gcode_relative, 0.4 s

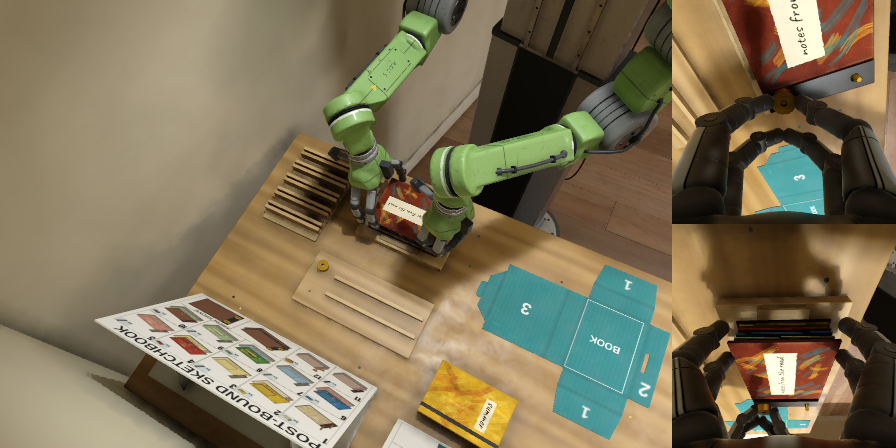R 363 -104 50, -5 23 -97, -98 -22 0, 107, tips 18 -62 147, 18 61 146, -18 63 146, -18 -63 146. L 370 59 70, 0 0 -100, -99 13 0, 18, tips 19 16 146, 18 -18 146, -18 -6 142, -18 6 142. Base. Camera 779 252 1014, -28 -36 -89, -66 75 -9

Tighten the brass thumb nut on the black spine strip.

T1 G91 G1 X0.0 Y0.0 Z0.0 A0.0 B0.0 C0.0 S107.1
T1 M100 (middle) 0.0 -1.9 0.0
T1 M100 (ring) 0.0 1.4 0.7
T2 G91 G1 X6.9 Y-2.6 Z0.0 A0.0 B0.3 C-23.0 S3.6
T2 M100 (thumb) -0.6 7.9 3.9
T2 M100 (index) 0.0 -11.0 5.4
T2 M100 (middle) 0.0 -10.9 4.7
T2 M100 (ring) 0.0 10.7 4.7
